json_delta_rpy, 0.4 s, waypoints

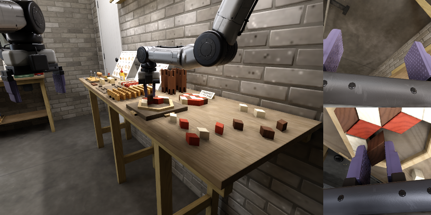R 507 -333 79, 0 0 -100, -79 -61 0, 25. L 517 106 178, 0 0 -100, 0 -100 0, 94. Base. Camera 0 294 274, 55 -78 -31, -82 -57 -3

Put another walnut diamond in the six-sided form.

{"right": {"position": {"x": 3.8, "y": -1.9, "z": -15.1}, "rotation": {"roll": 0.0, "pitch": -0.1, "yaw": 0.0}, "grip": 0.00}, "left": {"position": {"x": 0.1, "y": 0.1, "z": 0.1}}}
